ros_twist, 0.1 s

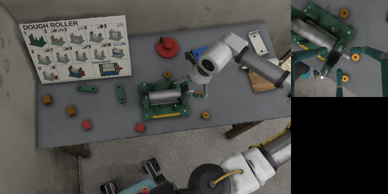R 373 -406 124, 8 11 -99, -31 -94 -13, 63, tips 0 -40 200, 32 19 200, -32 18 199. Base. Camera 108 -70 1179, 28 -14 -95, -46 -89 0

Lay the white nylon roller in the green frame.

twist: {linear: {x: -0.012, y: -0.106, z: 0.208}, angular: {x: -0.02, y: 0.05, z: -0.35}}
gripper: {position: 0.079}
thumb: {thumb_x: 0.000, thumb_y: 0.000, thumb_z: 0.000}
index: {index_x: 0.000, index_y: 0.000, index_z: 0.000}
middle: {middle_x: 0.000, middle_y: 0.000, middle_z: 0.000}
cmd_vel: {linear: {x: 0.000, y: 0.000}, angular: {z: 0.00}}
